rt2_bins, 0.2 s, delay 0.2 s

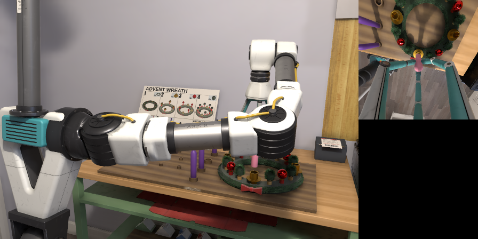R 468 -501 1032, 1 1 -100, -26 -97 -1, 16, tips 0 -14 198, 13 8 199, -12 7 198. Base. Camera -540 -656 1371, 89 38 -25, 39 -92 -1

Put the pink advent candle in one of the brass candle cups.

0 128 128 128 127 129 128 253 128 128 128 128 128 128 128 128 128 128 128 128
